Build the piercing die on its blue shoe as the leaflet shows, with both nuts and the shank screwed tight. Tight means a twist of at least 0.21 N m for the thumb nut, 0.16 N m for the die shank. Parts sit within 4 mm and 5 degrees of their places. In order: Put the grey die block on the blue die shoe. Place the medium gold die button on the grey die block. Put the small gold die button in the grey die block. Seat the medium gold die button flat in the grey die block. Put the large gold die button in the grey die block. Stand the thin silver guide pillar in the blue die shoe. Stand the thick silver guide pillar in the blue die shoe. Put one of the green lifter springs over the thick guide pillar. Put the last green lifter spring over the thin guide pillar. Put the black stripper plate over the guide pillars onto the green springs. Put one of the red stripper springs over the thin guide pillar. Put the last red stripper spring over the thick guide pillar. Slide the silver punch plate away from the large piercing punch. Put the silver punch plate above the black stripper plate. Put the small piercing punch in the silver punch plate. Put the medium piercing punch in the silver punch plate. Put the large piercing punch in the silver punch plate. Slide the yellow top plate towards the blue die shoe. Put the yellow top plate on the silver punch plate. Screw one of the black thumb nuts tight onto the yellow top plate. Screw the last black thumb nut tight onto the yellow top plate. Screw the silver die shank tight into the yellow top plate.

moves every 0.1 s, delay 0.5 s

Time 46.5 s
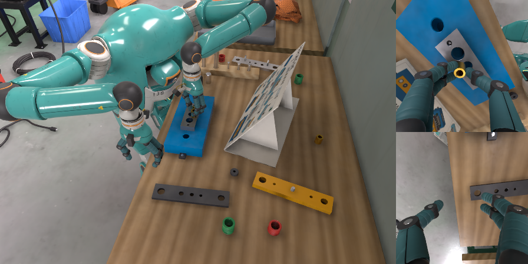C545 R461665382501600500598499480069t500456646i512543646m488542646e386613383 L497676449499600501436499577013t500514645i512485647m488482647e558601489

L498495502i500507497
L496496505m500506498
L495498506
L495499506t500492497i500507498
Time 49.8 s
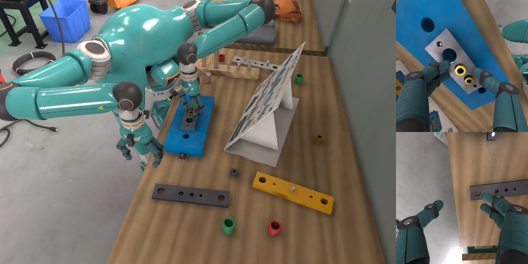C545 R461665382501600500598499480069t500456646i512543646m488542646e386613383 L495679451500600498437501578045t500532645i512470646m488469647e557601488

R500461500e504488502 L514461503500493500500
R501453500e508485501 L526453505500489500500
R501449500 L538453507501484501500
R501448501 L550458509501479501500
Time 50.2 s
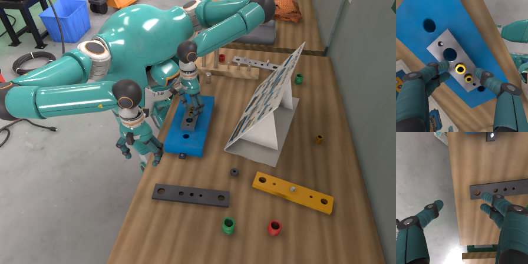C545 R461662382501600500598499480069t500456646i512543646m488542646e386612383 L495675451500600498437501577045t500532645i512469647m488470647e557599490

R500453500e513487500 L557470510501476500500
R500457500e511481503 L560480511501475500500
R500466500e509481504 L555490511502476500500
R500478500e506487503 L546497509501480500500
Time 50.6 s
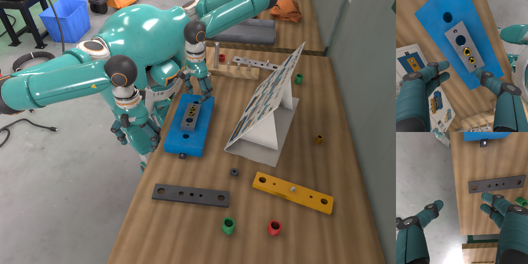C545 R461642382501600500598499480069t500456646i512543646m488543646e389606383 L506656453500600498425501566045t500532645i512469647m488470647e562590503

R500489500e503493502 L533500506501486500500
L521500503501491500500
L512500502500495500500
hold
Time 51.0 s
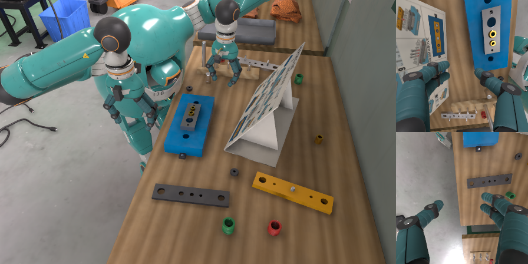C545 R461623382501600500598499480069t500456646i512543646m488543646e394599384 L530647458499600499406499535045t500532645i512469647m488470647e569590522

R500500500
hold
hold
B500500502
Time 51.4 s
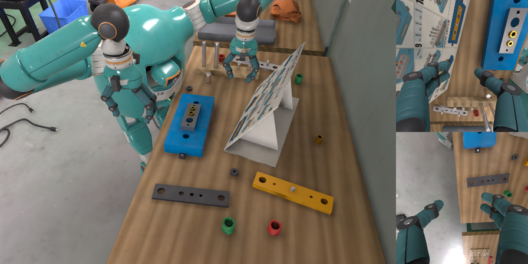C545 R461621382501600500598499480069t500456646i512543646m488543646e394598385 L540646460498600500402498520045t500532645i512469647m488470647e571591528

B500499507
B500498514
B499496521
B499495528
B499494535
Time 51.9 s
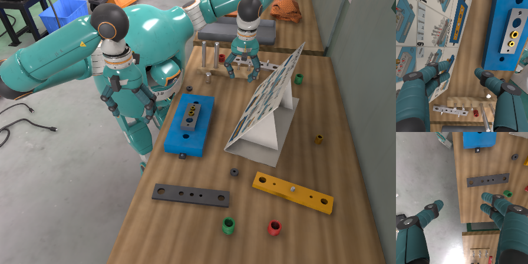C545 R461621382501600500598499480069t500456646i512543646m488543646e395598385 L541647460499600500402499520045t500532645i512469647m488470647e571591529

B500494542
B500493548
B499491554
B499490560
